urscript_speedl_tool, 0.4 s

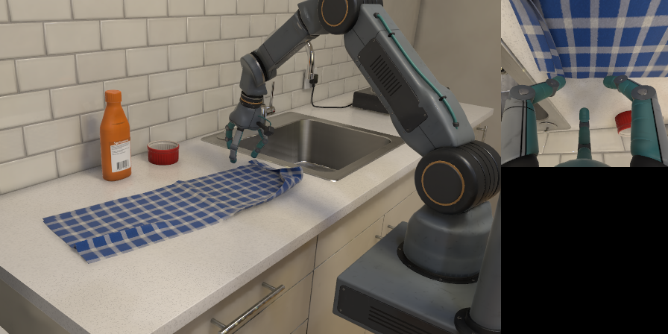R -7 453 1292, -15 97 18, -97 -12 -19, 66, tips 0 -41 147, 35 20 147, -35 20 147. Camera 1412, 2 36 93, 100 -5 0

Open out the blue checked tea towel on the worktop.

speedl(in_tool([-0.028, -0.026, 0.037, -0.17, -0.26, -0.01]), a=5)
rq_move(137)
set_thumb([0.000, 0.000, 0.000])
set_index([0.000, 0.000, 0.000])
set_middle([0.000, 0.000, 0.000])
